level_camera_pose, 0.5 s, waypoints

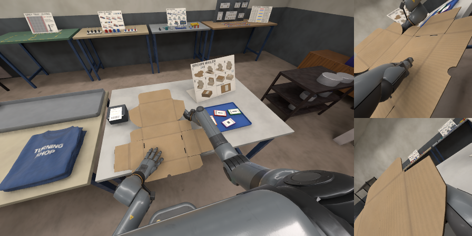R -53 582 559, -97 22 -11, -12 -1 99, 12, tips 17 33 124, 25 61 125, 6 61 125, -14 62 121. L -131 669 213, 4 98 17, -24 18 -96, 29, tips 58 -103 74, 33 -141 99, 6 -156 97, -22 -145 96. Base. Head -14 49. Camera 1459, 0 75 66, 100 0 0
R487645390403522489488499599012t500500500i500500500m500500500r500500500 L467667303504598517476518404029t500500500i500500500m500500500r500500500 B500500500 E500500

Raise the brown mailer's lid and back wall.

R488643389403522489488499599013t500499500m500499499 L467675302504599515475516404028i500497495m500503505r500501501
